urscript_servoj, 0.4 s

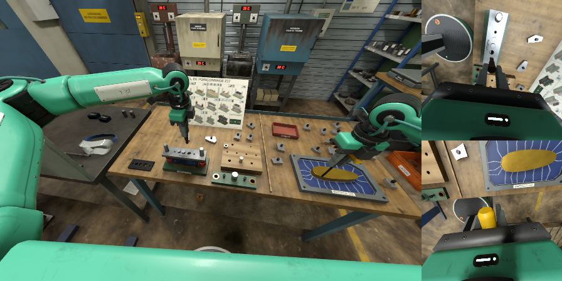R joints 105 82 -98 124 -85 94 -137, 436 -412 217, 0 0 -100, -2 -100 0, 19. L joints 99 36 -92 107 -82 91 -25, 545 126 238, -1 0 -100, 100 -10 -1, 19. Torso joints 684. Base. Head 3 46. Camera 136 3 616, 69 4 -72, 5 -100 0
servoj([1.8249, 1.4298, -1.7150, 2.1626, -1.4836, 1.6354, -2.3934]) # right
rq_move(212) # right
servoj([1.7294, 0.6335, -1.5998, 1.8651, -1.4235, 1.5925, -0.4371]) # left
rq_move(212) # left
set_torso([0.684])
set_base([0.000, 0.000, 0.0000])
set_head([0.0511, 0.7980])

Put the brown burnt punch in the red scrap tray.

servoj([1.8233, 1.4283, -1.7162, 2.1572, -1.4839, 1.6337, -2.3972]) # right
rq_move(229) # right
servoj([1.7279, 0.6308, -1.6007, 1.8595, -1.4244, 1.5928, -0.4402]) # left
rq_move(255) # left
set_base([0.021, -0.017, -0.0880])
set_head([0.0525, 0.7977])
